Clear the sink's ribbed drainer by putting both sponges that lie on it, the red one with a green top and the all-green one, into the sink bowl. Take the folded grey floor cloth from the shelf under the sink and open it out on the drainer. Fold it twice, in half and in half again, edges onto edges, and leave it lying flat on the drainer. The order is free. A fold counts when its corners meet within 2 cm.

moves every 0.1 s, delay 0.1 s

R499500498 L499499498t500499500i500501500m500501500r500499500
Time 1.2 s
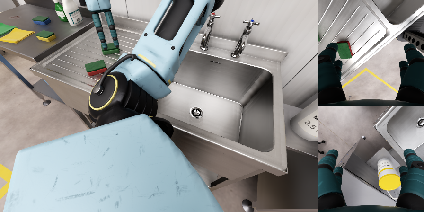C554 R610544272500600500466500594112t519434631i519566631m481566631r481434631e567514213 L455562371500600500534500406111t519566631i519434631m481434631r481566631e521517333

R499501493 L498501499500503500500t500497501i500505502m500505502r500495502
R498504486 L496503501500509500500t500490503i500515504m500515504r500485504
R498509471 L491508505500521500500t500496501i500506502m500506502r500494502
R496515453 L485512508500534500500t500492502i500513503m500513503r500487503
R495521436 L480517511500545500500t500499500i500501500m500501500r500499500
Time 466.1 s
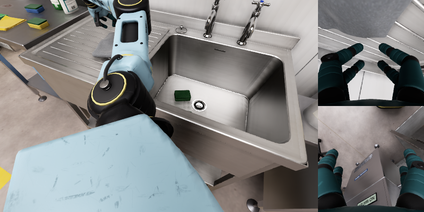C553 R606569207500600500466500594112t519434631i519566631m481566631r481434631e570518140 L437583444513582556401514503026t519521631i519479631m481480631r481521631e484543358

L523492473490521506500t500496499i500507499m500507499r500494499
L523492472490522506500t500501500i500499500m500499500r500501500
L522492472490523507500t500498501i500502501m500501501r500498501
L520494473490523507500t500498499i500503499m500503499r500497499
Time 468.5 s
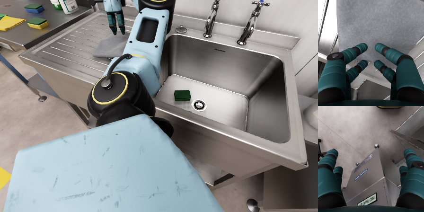C553 R606569207500600500466500594112t519434631i519566631m481566631r481434631e569518140 L454580417498600501496499600011t519514631i519486631m481486631r481514631e498540356

L501503510503523510500
L501504513503523510500
L501504516504523510500
L501505518504524510500
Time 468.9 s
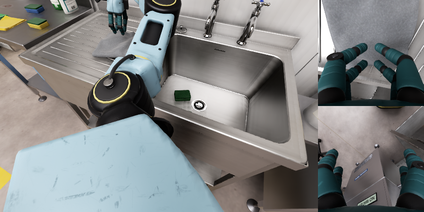C553 R605567204500600500466500594112t519434631i519566631m481566631r481434631e568517137 L455579419488599505522498598011t519514631i519486631m481486631r481514631e502541353

L501505520504524510500
L501505520504523511500
L502505521504523511500
L504505521504523510500
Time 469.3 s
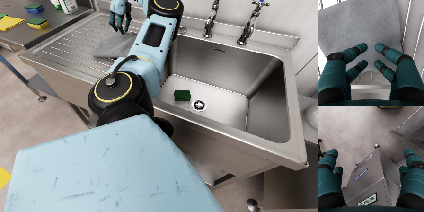C553 R606569207500600500466500594112t519434631i519566631m481566631r481434631e569518140 L454583428479597513546498589012t519514631i519486631m481486631r481514631e503545355

L505506523505523510500
L508508528507523509500
L511511534509522509500
L515513538510522508500
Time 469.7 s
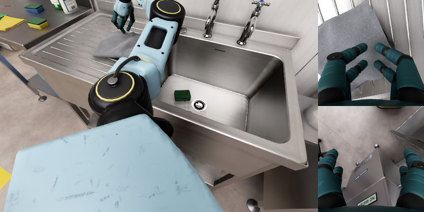C553 R606569207500600500466500594112t519434631i519566631m481566631r481434631e569518140 L456585436474594524566500575012t519514631i519486631m481486631r481514631e504547355

L517514540511522508500
L519514540512522507500
L520514540512522507500
L519514539512521507500
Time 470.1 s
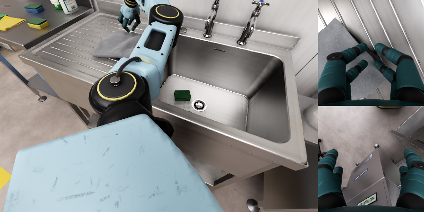C554 R606568204500600500466500594112t519434631i519566631m481566631r481434631e569518137 L461589446473588540582499557012t519514631i519486631m481486631r481514631e502550353

L518513537512520507500
L515510530510517505500
L511507522507512503500
L507503512505507502500
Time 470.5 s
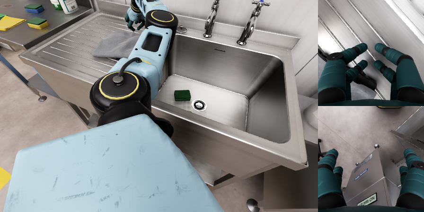C554 R606568204500600500466500594112t519434631i519566631m481566631r481434631e569518136 L467593457477581554592501538012t519514631i519486631m481486631r481514631e498553353

hold
L501499501502502500500
hold
L499499499
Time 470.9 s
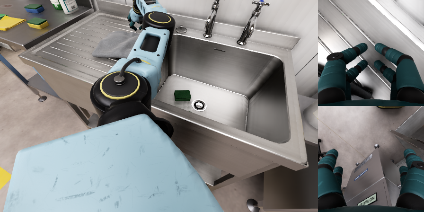C554 R606568204500600500466500594112t519434631i519566631m481566631r481434631e569518136 L469594460478579558594501534012t519514631i519486631m481486631r481514631e498553354

hold
hold
hold
L497496497500498501500t500501500i500499500m500499500r500501500
L494493496500496502500t500503500i500497500m500497500r500504500
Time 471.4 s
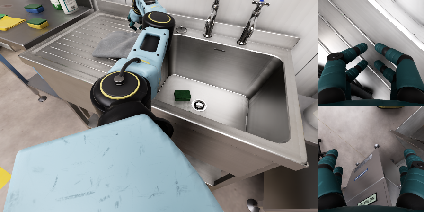C554 R606568204500600500466500594112t519434631i519566631m481566631r481434631e569518137 L468594460479579558594500534012t519514631i519486631m481486631r481514631e498553354

L488487492501492505500
L483481489502489507500t500505500i500495500m500495500r500505500
L478478485503486509500t500506500i500494500m500494500r500505500
L475477482502483510500
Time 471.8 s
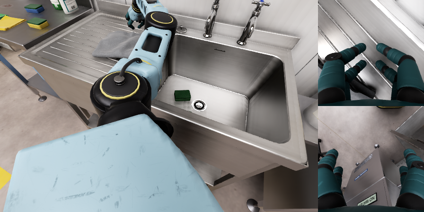C554 R606568204500600500466500594112t519434631i519566631m481566631r481434631e569518136 L465590458470577556591505542020t519519631i519482631m481482631r481518631e501553353

L475482481501481512500r500503500
L477488481499480513500t500504500i500496500m500496500r500505500
L479495481498480514500r500504500
L480500482497480515500i500497500
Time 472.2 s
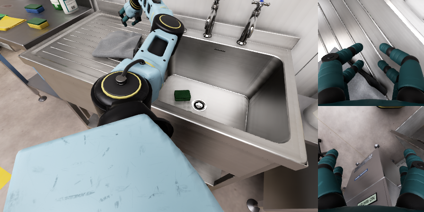C553 R605567204500600500466500594112t519434631i519566631m481566631r481434631e568517137 L457584454451572549580515558030t519524632i519477631m481477631r481523631e504555353

L480502482496481515500
L481504482496482514500
L484503485497485511500
L489502488498489508500
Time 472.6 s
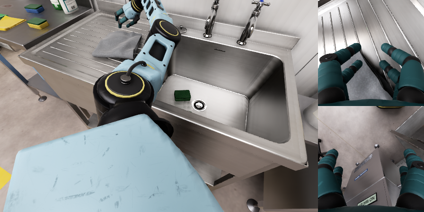C553 R607567207500600500465500594112t519434631i519566631m481566631r481434631e571516140 L451585450431564534563528572034t519525632i519475631m481475631r481525631e501558356

L493500492499493505500
hold
L498499497
hold
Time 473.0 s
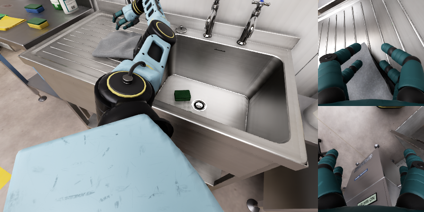C554 R606568204500600500466500594112t519434631i519566631m481566631r481434631e569518136 L448586445425560528555533577034t519525632i519475631m481475631r481525631e497559353

hold
hold
L500500499
L499503499501501500500
L499505499501502501500
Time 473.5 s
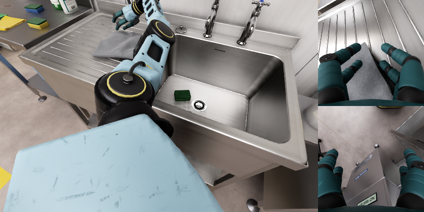C554 R606568204500600500466500594112t519434631i519566631m481566631r481434631e569518137 L448587445425560528555533577034t519525632i519475631m481475631r481525631e497559353

L499506499502502502500
L499506500502502502500
L499507500502502502500
L498507499501502502500
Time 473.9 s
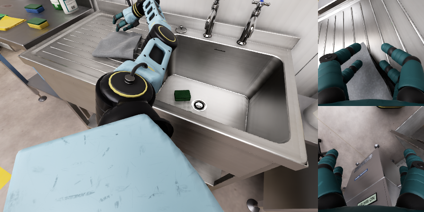C554 R606568204500600500466500594112t519434631i519566631m481566631r481434631e569518137 L448589445425558531557532576034t519525632i519475631m481475631r481525631e499563352

L498507499501502501500
L499507498
L499507498
L499507498
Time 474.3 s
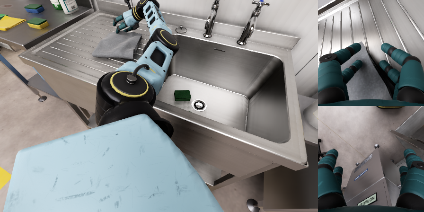C554 R606568204500600500466500594112t519434631i519566631m481566631r481434631e569518137 L448591445425557533558532575034t519525632i519475631m481475631r481525631e501565352

L499507499
L499507499
L499506499
hold
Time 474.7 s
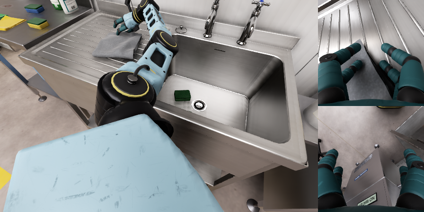C553 R608567207500600500465500594112t519434631i519566631m481566631r481434631e571516140 L448593448425557532557532575034t519525632i519475631m481475631r481525631e501565355

L500502498
hold
L500502499
hold
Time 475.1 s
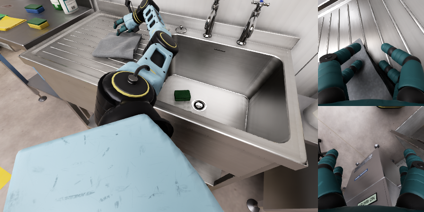C553 R605567204500600500466500594112t519434631i519566631m481566631r481434631e568517138 L448593447425557533558532575034t519525632i519475631m481475631r481524631e500565353

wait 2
L499501498t500497500i500503500m500503500r500499501
L499501497t500494500i500505500m500506500r500496501
L498501496t500494500i500505500
L498500496t500494500i500505500m500506500r500495500
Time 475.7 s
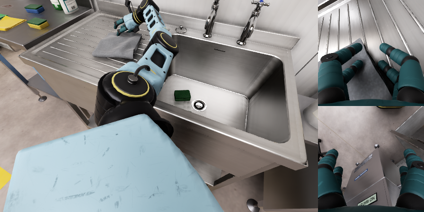C553 R605567205500600500466500594112t519434631i519566631m481566631r481434631e568517138 L448593446425557533558532575025t519520632i519479631m481478632r481521631e501566352

L498499496t500494500i500505500m500506500r500494500
L499499496t500494500i500505500m500506500r500494500
L499499496t500494500i500505500m500507500r500494500
L499499496t500494500i500505500m500507499r500494500
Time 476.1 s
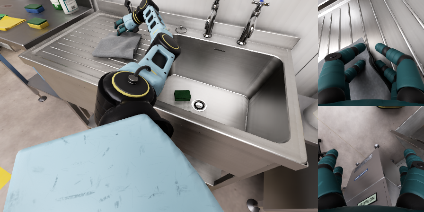C553 R605567204500600500466500594112t519434631i519566631m481566631r481434631e568517137 L448593445425557533558532575012t519513632i519484631m481482632r481515631e502567352

Lt500494500i500505500m500508499r500494500
Lt500494500i500505500m500508499r500494500
Lt500494499i500505500m500508499r500493499
Lt500494500i500505500m500503499r500492499
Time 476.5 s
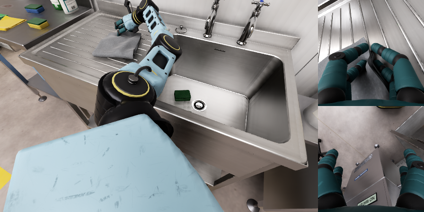C553 R605567204500600500466500594112t519434631i519566631m481566631r481434631e568517138 L447593445425557533558532575000t519506631i519490631m481486633r481511632e503567351

Lt500494500i500505500r500492499
Li500506499r500491498
Li500507499r500493498
Li500508498r500496498
L498497499i500509498
L498493498t500494497i500509496m500509497r500491496
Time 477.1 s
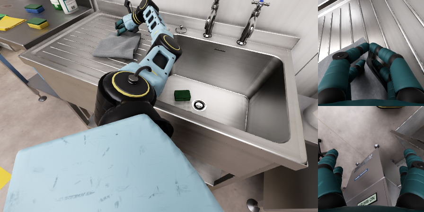C553 R605567204500600500466500594112t519434631i519566631m481566631r481434631e568517137 L448593445425557533558532575000t519503633i519491633m481484633r481508633e503567351

L498488498t500489494i500516492m500517493r500483492
L498484498t500484491i500523487m500524489r500476487
L497483498500500501500t500482490i500526485m500527487r500474485
L497484498t500483490i500526485m500526487
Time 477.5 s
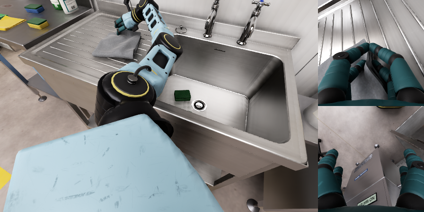C554 R606568204500600500466500594112t519434631i519566631m481566631r481434631e569518137 L447591443425558533558532575000t519502632i519492633m481485632r481506632e503566350

L498489498
hold
L499497499
hold
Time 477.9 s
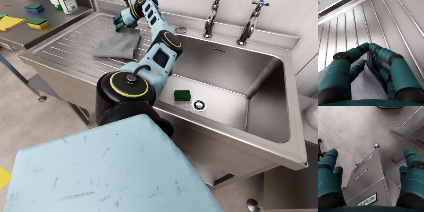C553 R605567204500600500466500594112t519434631i519566631m481566631r481434631e568517137 L447587444425557533558533575000t519502632i519492633m481486632r481506632e504564352

hold
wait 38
L499496498
L499493497e500501500
L498488496501499500500
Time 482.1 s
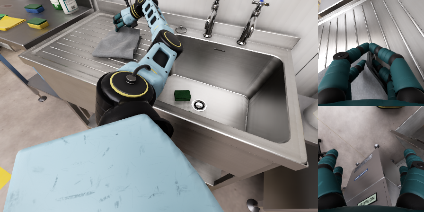C553 R608567207500600500465500594112t519434631i519566631m481566631r481434631e571516140 L447586446424557532557533575000t519502632i519492633m481486632r481506632e505564354

L498485494
L497482494
L497481493
L497483494
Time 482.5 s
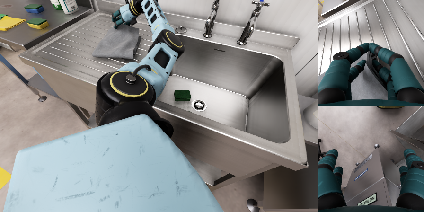C554 R606568204500600500466500594112t519434631i519566631m481566631r481434631e569518137 L445582442424557532557532576000t519502632i519492633m481486632r481506632e505565350

L497487495
L498491497
hold
hold
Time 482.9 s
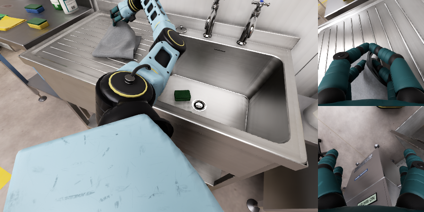C553 R605567204500600500466500594112t519434631i519566631m481566631r481434631e568517137 L445578442424557533557532576000t519502632i519492633m481486632r481506632e506563351

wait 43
L499497496500500499500
L500494494501500498500
L500488490502499496500
L501483486502498494500
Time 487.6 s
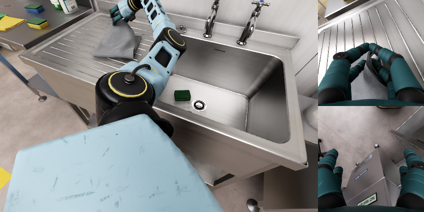C554 R606568204500600500466500594112t519434631i519566631m481566631r481434631e569518137 L445578440425557533557531576000t519502632i519492633m481486632r481506632e507563350

L503481481503498492500
L505482478503497491500
L509486476504497490500
L512491475504497490500
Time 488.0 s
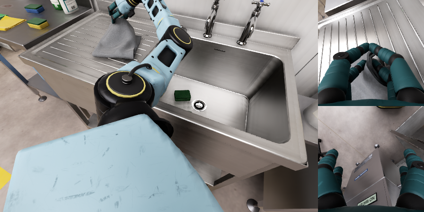C554 R606568204500600500466500594112t519434631i519566631m481566631r481434631e569518137 L446573435429563533558524578000t519502632i519492633m481486632r481506632e513560348

L513495474504497490500
L513497475504498490500
L511498480503498492500
L508499485502498494500
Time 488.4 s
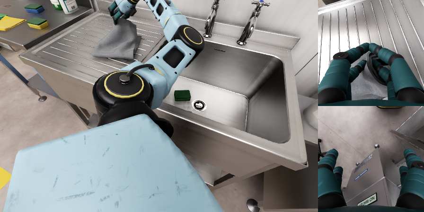C553 R608567207500600500465500594112t519434631i519566631m481566631r481434631e571516140 L451571430436568534558514581000t519502632i519492633m481486632r481506632e521558347

hold
L502500495
hold
hold
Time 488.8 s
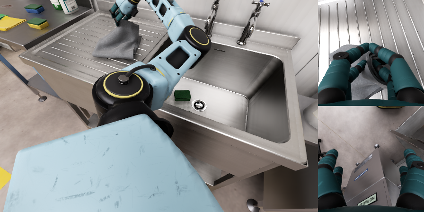C553 R605567204500600500466500594112t519434631i519566631m481566631r481434631e568517137 L453571426438570535558511581000t519502632i519492633m481486632r481506632e522558344

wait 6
L497499501
L494499503
L488500507501501501500
L483501511
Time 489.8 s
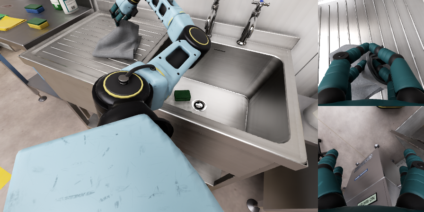C553 R605567204500600500466500594112t519434631i519566631m481566631r481434631e568517137 L452571427438570534557511581000t519502632i519492633m481486632r481506632e521558345

L479502514501501502500
L477503517501501502500
L477505517501501502500
L478507517501501502500
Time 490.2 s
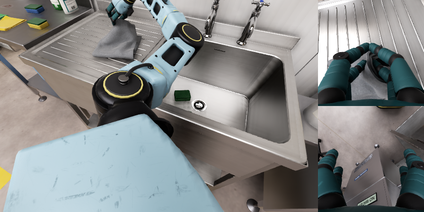C553 R605567204500600500466500594112t519434631i519566631m481566631r481434631e568517137 L446572431437569535558512581000t519502632i519492633m481486632r481506632e514557348

L480509516501501502500
L483511514
L485513513501501502500
L487515512
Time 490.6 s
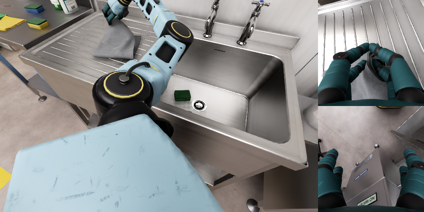C554 R606568204500600500466500594112t519434631i519566631m481566631r481434631e569518137 L439576436435567536558513581000t519502632i519492633m481486632r481506632e508558350

L488516511
L490515511
L492512508500501501500
L494508506
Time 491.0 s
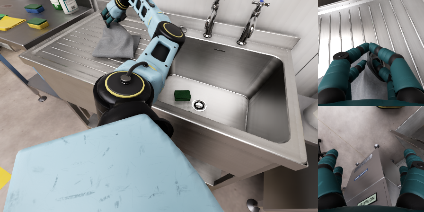C553 R608567207500600500465500594112t519434631i519566631m481566631r481434631e571516140 L436580442435567536558513581000t519502632i519492633m481486632r481506632e504558355

L496504503
L498502500
hold
hold
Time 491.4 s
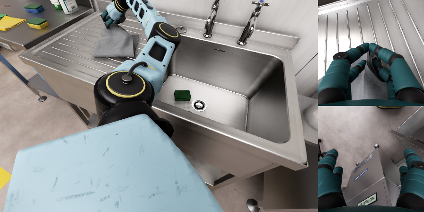C554 R606568204500600500466500594112t519434631i519566631m481566631r481434631e569518137 L435583441434566536558514580000t519502632i519492633m481486632r481506632e502560352

hold
L499499499
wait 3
L499500499
L499502499
L498504500
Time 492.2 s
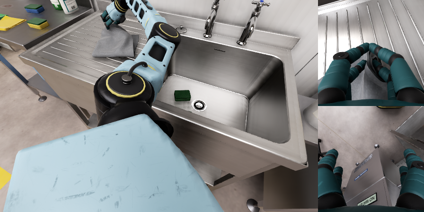C554 R606568204500600500466500594112t519434631i519566631m481566631r481434631e569518137 L435584441434566537559514580000t519502632i519492633m481486632r481506632e502560352

L497507500
L496509501
L496511501
L496512502
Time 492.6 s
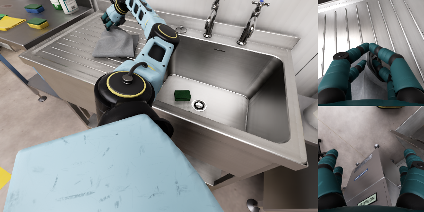C554 R606568204500600500466500594112t519434631i519566631m481566631r481434631e569518137 L434586442434566536558514580000t519502632i519492633m481486632r481506632e500561352

L496512502
L496511501
L496510501500499499500
L497508500
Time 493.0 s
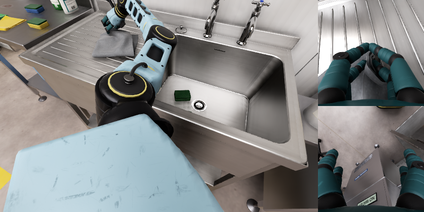C554 R606568204500600500466500594112t519434631i519566631m481566631r481434631e569518137 L433590442434566536558514580000t519502632i519492633m481486632r481506632e499563353

L497506500
hold
hold
hold
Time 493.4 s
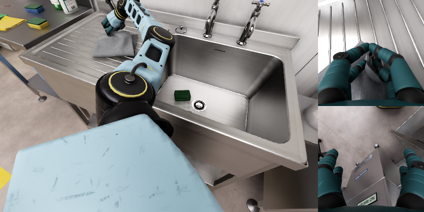C553 R606569207500600500466500594112t519434631i519566631m481566631r481434631e569518140 L432593446435567536558514580000t519502632i519492633m481486632r481506632e498564356

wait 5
Lt500485491i500524486m500523488r500476486
Lt500498496i500511492m500512494r500490493
Lt500515499i500492497m500497498r500509498
Lt500521500i500483499m500489500r500518499
Lt500519501m500488501r500518500
Li500488501m500488501r500514500
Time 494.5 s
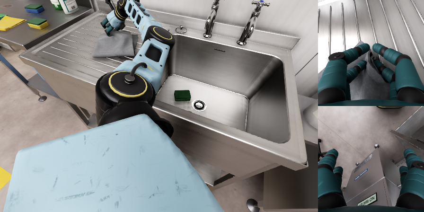C553 R606569207500600500466500594112t519434631i519566631m481566631r481434631e569518140 L432593446435567536558514580019t519518631i519483631m481481631r481518631e497564356

Lm500491500r500505500
Lm500498500
L500498499t500502500i500497500m500499500r500501500
L500497499i500498500m500501500
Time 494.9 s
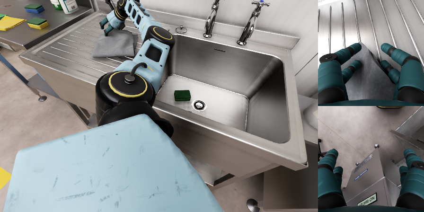C554 R606568204500600500466500594112t519434631i519566631m481566631r481434631e569518137 L432592443435567536558514580034t519525631i519475631m481473631r481526631e498563353

L501495499501501499500t500506500i500494500m500496500r500505500
L502491499502501498500
L504488500502502498500t500508500i500491500m500492500r500508500
L505485500503502497500t500507500m500493500r500507500
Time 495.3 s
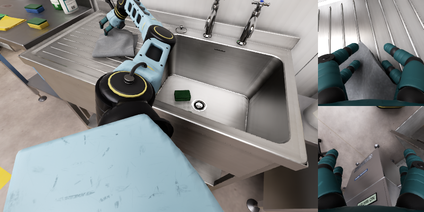C554 R606568204500600500466500594112t519434631i519566631m481566631r481434631e569518137 L433590443436567537559512580047t519532631i519469631m481469631r481531631e499562353

L505484500503502497500t500507500i500492500m500492500r500508500
L505483500503502496500t500507500i500492500m500492500r500508500e504494500
L505484500503502496500t500508500i500491500m500492500r500509500
L505484500502503497500t500509500i500490500m500490500r500510500
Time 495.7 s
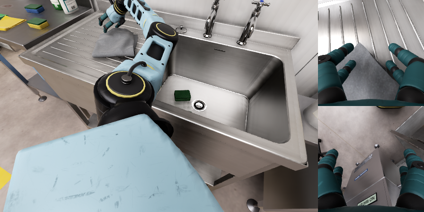C554 R606568204500600500466500594112t519434631i519566631m481566631r481434631e569518137 L435585443439568541561507579065t519541632i519459631m481460631r481541631e500560353

L505486500502502497500
L504488500502502498500
hold
L501496499501501499500
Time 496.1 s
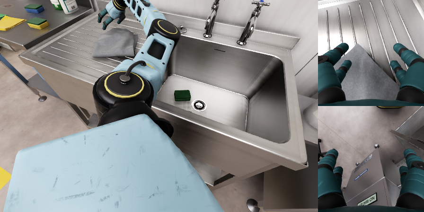C553 R606569207500600500466500594112t519434631i519566631m481566631r481434631e569518140 L436582447442569543563504578078t519547632i519453631m481453631r481547631e501559356

hold
hold
hold
L502498501500501500500t500499500i500503500m500503500r500498500
L504498503500503499500t500495500i500510500m500510500r500491500
